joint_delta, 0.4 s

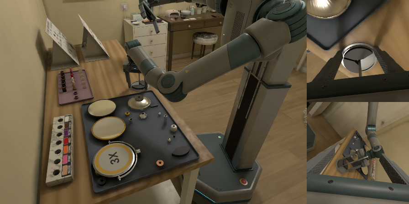R joints 77 85 -85 94 -21 84 -147, 454 -404 308, -10 94 -33, 61 32 72, 128. L joints 55 1 -68 81 -121 92 144, 562 -141 23, -6 -21 -98, 96 -28 0, 89. Torso joints 743. Base. Camera 583 848 614, -9 -81 -58, -99 11 0

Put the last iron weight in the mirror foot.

L522516519538525535516500 B500500500
